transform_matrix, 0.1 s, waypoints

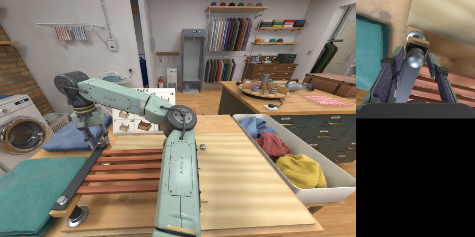R 709 172 160, -1 1 -100, 1 -100 -1, 40. Base. Camera 241 -28 509, 81 -26 -52, -31 -95 0
matrix: 1.000 0.008 -0.009 0.709 0.008 -1.000 0.006 0.172 -0.009 -0.006 -1.000 0.160; gripper: 0.040
base: 0.000 0.000 0.000

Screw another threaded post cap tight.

matrix: 0.883 0.469 -0.011 0.709 0.469 -0.883 0.001 0.171 -0.009 -0.006 -1.000 0.160
